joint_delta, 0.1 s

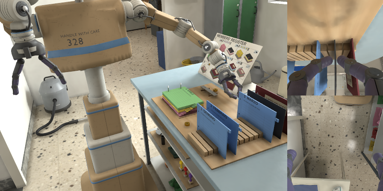R joints 126 8 -126 61 -84 45 44, 472 -216 393, 0 0 -100, 0 100 0, 126, tips 0 -74 146, 0 74 147. L joints -18 64 0 68 -20 11 -32, 394 641 85, 77 -1 -64, 1 100 0, 7, tips 0 11 146, 0 -12 146. Torso joints 652. Base. Camera 1248 -106 679, -85 26 -46, 34 94 -10

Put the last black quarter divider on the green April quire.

R502503505507499497504500 L495500503501502502501499t500500500i500500500 B524500500
